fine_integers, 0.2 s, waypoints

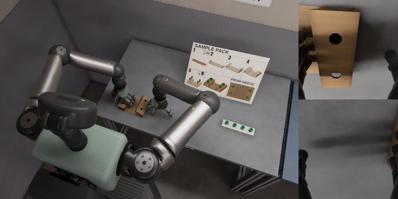R 486 -131 43, -1 3 -100, 4 100 3, 126, tips 0 -74 145, 23 75 145, 0 75 146, -23 75 146. L 498 116 23, 1 7 -100, 6 100 7, 117, tips 0 67 145, 23 -67 146, 0 -67 146, -23 -66 146. Base. Camera -99 -364 1348, 43 21 -88, 36 -93 -5
48589,-13098,4297,-685,-31321,-402,12610,0,-7378,14514,2303,7461,14549,0,7451,14564,-2303,7476,14586,49755,11586,2339,984,31300,1067,11681,0,6741,14491,2303,-6667,14597,0,-6710,14620,-2303,-6649,14634,0,0,0

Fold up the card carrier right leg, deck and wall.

48498,-13032,4404,-686,-31332,-1324,11575,0,-6845,14490,2303,6558,14647,0,6550,14623,-2303,6613,14686,49722,11659,1289,908,31347,1933,11389,0,6738,14552,2303,-6596,14692,0,-6352,14754,-2303,-6993,14617,1,-8,-6
